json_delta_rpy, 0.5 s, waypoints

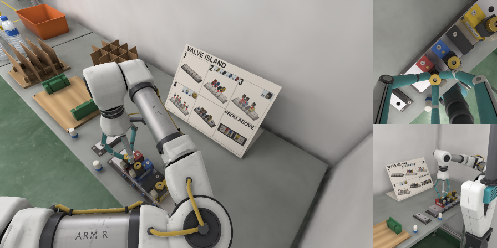R 381 -152 110, -2 -1 -100, -96 -26 2, 19, tips 0 -16 199, 15 7 199, -13 9 199. Base. Camera 215 -532 696, 51 42 -75, 65 -76 2

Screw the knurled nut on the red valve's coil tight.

{"arm": {"position": {"x": -0.2, "y": 0.4, "z": -0.1}, "rotation": {"roll": 0.0, "pitch": 0.0, "yaw": -3.2}, "grip": 0.02, "thumb": {"thumb_x": 0.0, "thumb_y": 12.4, "thumb_z": -4.1}, "index": {"index_x": -22.0, "index_y": -4.1, "index_z": -7.0}, "middle": {"middle_x": 13.1, "middle_y": -15.0, "middle_z": -7.0}}}
